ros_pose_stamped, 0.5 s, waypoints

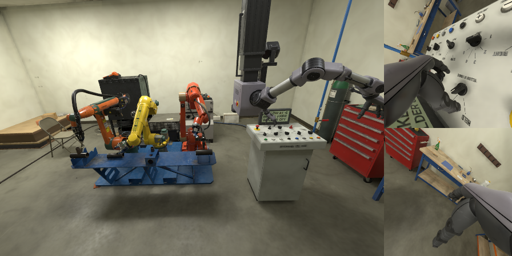R 593 -425 1381, 0 0 -100, 100 0 0, 96, tips 15 -12 123, 26 105 124, 5 106 125, -16 106 122, -40 102 103. L 433 441 986, 9 24 -97, -81 58 6, 78, tips 15 -1 124, 25 -94 125, 5 -94 125, -11 -40 66, -27 -38 59. Base. Camera -402 -1341 1744, -5 92 -40, 100 3 -5
right_pose: {position: {x: 0.5927, y: -0.4249, z: 1.3813}, orientation: {x: 0.707, y: 0.707, z: 0.000, w: 0.000}}
right_gripper: {position: 0.0960}
right_thumb: {thumb_x: 0.0150, thumb_y: -0.0120, thumb_z: 0.1231}
right_index: {index_x: 0.0259, index_y: 0.1054, index_z: 0.1244}
right_middle: {middle_x: 0.0050, middle_y: 0.1063, middle_z: 0.1253}
right_ring: {ring_x: -0.0161, ring_y: 0.1062, ring_z: 0.1217}
right_little: {little_x: -0.0397, little_y: 0.1020, little_z: 0.1032}
left_pose: {position: {x: 0.4331, y: 0.4409, z: 0.9859}, orientation: {x: -0.451, y: 0.883, z: 0.085, w: 0.095}}
left_gripper: {position: 0.0784}
left_thumb: {thumb_x: 0.0147, thumb_y: -0.0005, thumb_z: 0.1241}
left_index: {index_x: 0.0248, index_y: -0.0939, index_z: 0.1255}
left_middle: {middle_x: 0.0050, middle_y: -0.0939, middle_z: 0.1253}
left_ring: {ring_x: -0.0113, ring_y: -0.0402, ring_z: 0.0661}
left_little: {little_x: -0.0271, little_y: -0.0379, little_z: 0.0591}
base: {forward: 0.0000, left: 0.0000, turn_left: 0.000}

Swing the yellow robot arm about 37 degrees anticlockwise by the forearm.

right_pose: {position: {x: 0.5927, y: -0.4247, z: 1.3812}, orientation: {x: 0.707, y: 0.707, z: 0.000, w: 0.000}}
left_pose: {position: {x: 0.4433, y: 0.4398, z: 1.0429}, orientation: {x: -0.485, y: 0.862, z: 0.068, w: 0.130}}
left_gripper: {position: 0.0960}
left_thumb: {thumb_x: 0.0147, thumb_y: 0.0122, thumb_z: 0.1231}
left_index: {index_x: 0.0262, index_y: -0.1059, index_z: 0.1245}
left_middle: {middle_x: 0.0050, middle_y: -0.1064, middle_z: 0.1253}
left_ring: {ring_x: -0.0115, ring_y: -0.0396, ring_z: 0.0656}
left_little: {little_x: -0.0272, little_y: -0.0381, little_z: 0.0587}
